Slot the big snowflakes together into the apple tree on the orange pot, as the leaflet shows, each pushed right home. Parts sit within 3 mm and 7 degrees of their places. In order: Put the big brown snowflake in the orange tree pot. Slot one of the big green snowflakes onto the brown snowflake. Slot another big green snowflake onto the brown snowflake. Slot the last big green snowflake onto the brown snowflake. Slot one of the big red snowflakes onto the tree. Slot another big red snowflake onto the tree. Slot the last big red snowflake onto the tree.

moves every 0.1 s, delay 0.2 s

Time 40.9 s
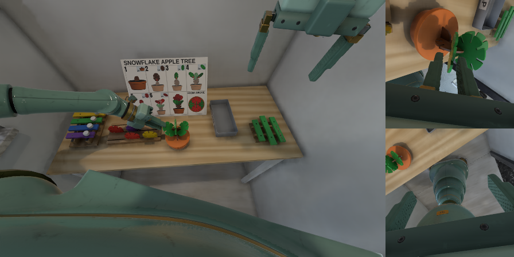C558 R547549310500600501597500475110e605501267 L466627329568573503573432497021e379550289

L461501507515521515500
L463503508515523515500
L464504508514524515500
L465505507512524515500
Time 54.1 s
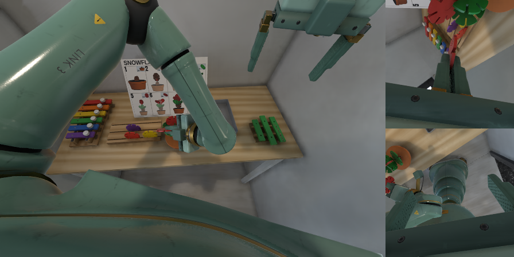C557 R547548310500600500597500475110e605501267 L483610312427552545505569428003e482529313

L499510509e492516506
hold
L500500500
hold
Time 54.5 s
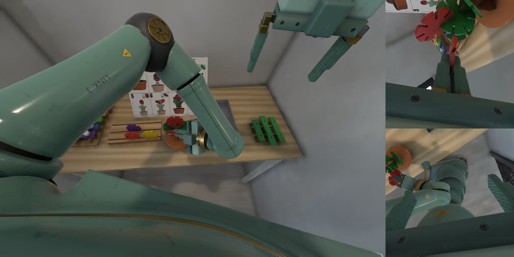C558 R547549310500600500597500475110e605501267 L485616315426550546504571429003e482537314

L500500500
L499503504
L499505508501499500500
L500506508
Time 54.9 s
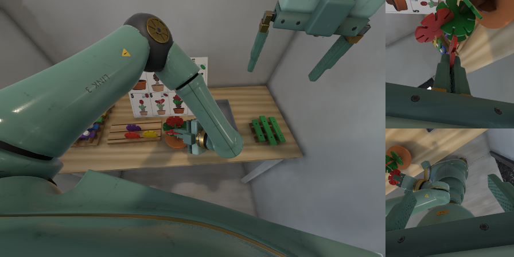C558 R547549310500600501597500475110e605501267 L486616315426550546504571429003e481537314

L500506505500500500500
L500506503
L499505502
L499504502
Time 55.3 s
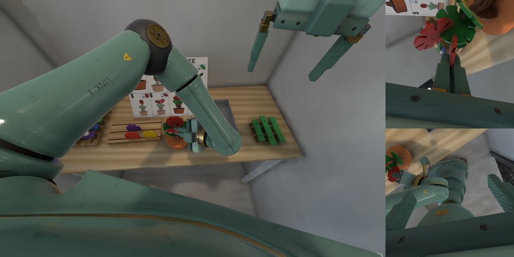C558 R547549310500600501597500475110e605501267 L485619318426549545504571430003e481540315

hold
hold
hold
L500499499
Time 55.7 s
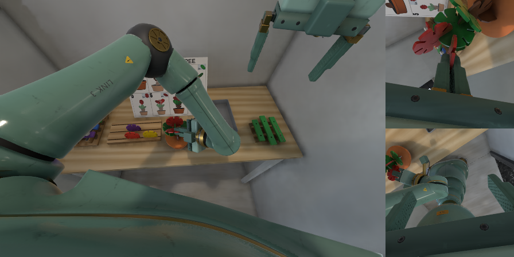C558 R547549310500600501597500475110e605501267 L485620319426549546504572430003e481541315

L500497499
L500498500
L500501502
hold
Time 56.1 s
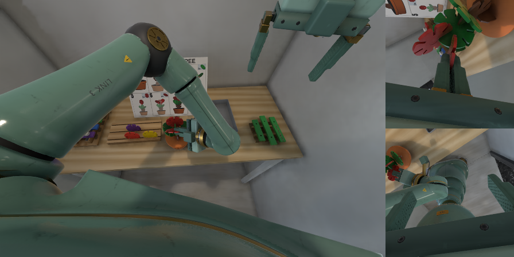C558 R547549310500600500597500475110e605501267 L485619319426550545504571430003e480540315

hold
hold
hold
L500501502
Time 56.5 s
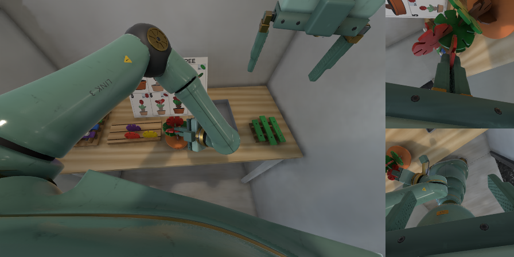C558 R547549310500600501597500475110e605501267 L485620320426549545504571430003e480541315

L500503505
L500505506
L500506506
hold
hold
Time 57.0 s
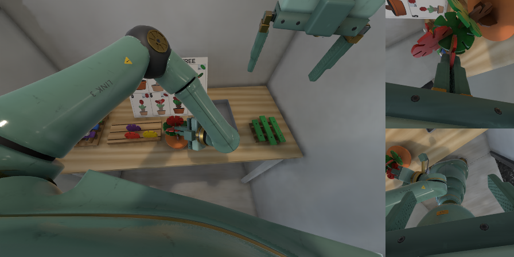C557 R547549310500600501597500475110e605501267 L485622322425549545504571430003e480542315

hold
L500500499
L499499498500500499518
hold
L500499499
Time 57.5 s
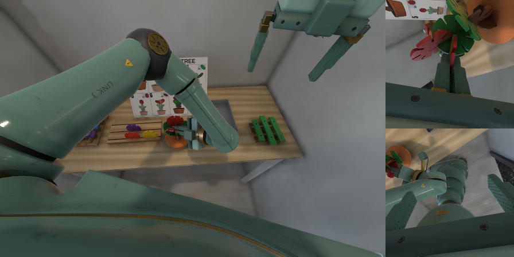C557 R547549310500600501597500475110e605501267 L485622322426549545504571430003e480542315

hold
L502498498
L507491492e506494497
L512481486499501499500e509485495
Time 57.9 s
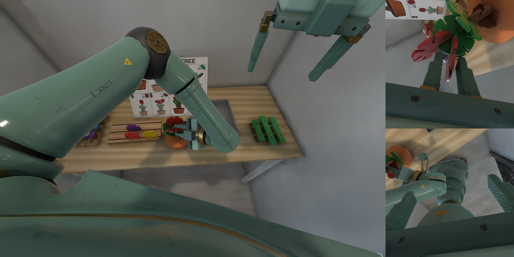C558 R547549310500600501597500475110e605501267 L485621321426550545505571430021e480542315

L505470492496501497500e492473503
L492465505493502493500e466468514
L473472517489502489500e435476523
L459482523486503487500e409492524
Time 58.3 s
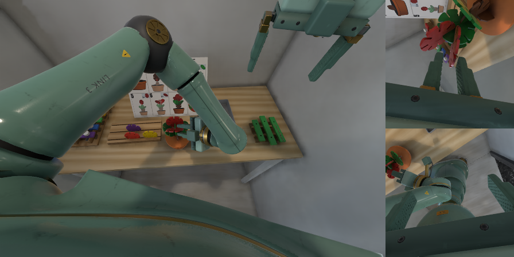C557 R547549310500600501597500475110e605501267 L488612319428554544506568427021e475532317

L453494524485504486500
L452504522486504485500
L451511517486505485500
L451515513486505485500
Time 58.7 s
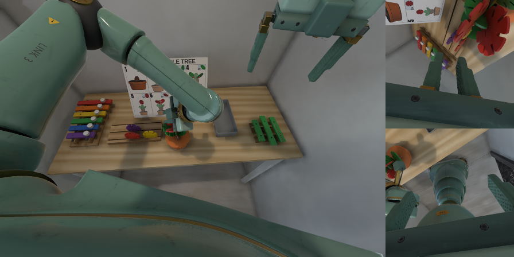C558 R547549310500600501597500475110e606501267 L472606327443575535514550415021e435534323

L452517510487505484500
L453518507488505484500
L454521503488506484500
L456524500489507484500
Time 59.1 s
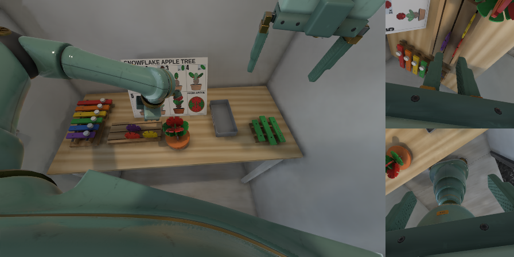C558 R547549310500600501597500475110e606501267 L452613333465591521517528405021e398546308

L459528499489507484500
L465531498490506484500
L474533497492505487500
L483533496495503491500
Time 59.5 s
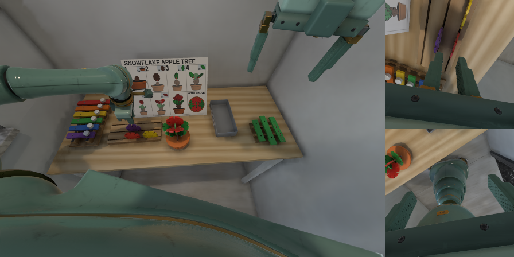C557 R547549310500600501597500475110e606501267 L434624333489599507512508401021e381549290

L491529496
L496523497499501499500
L500512498
L500504499
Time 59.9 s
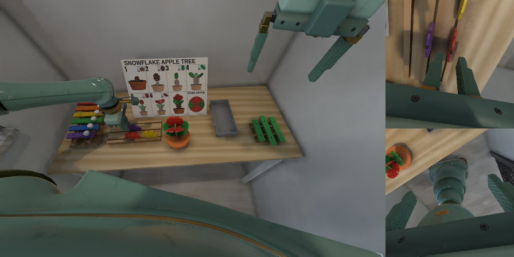C558 R547549310500600501597500475110e605501267 L427637332500600500509500400021e379552288

hold
hold
L500513498
L500525497
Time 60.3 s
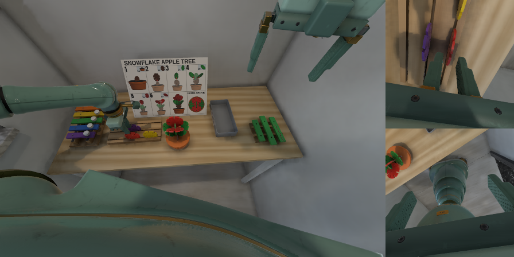C558 R547549310500600501597500475110e605501267 L427639332500600500509500400021e379552288

L500527498
L499521500
L499514500
L499507499501500500478
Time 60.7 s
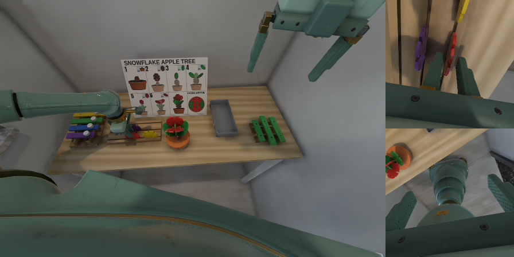C558 R547549310500600501597500475110e605501267 L427649331500600500508500400021e381557290

L500502499
hold
L500500500
L500497500
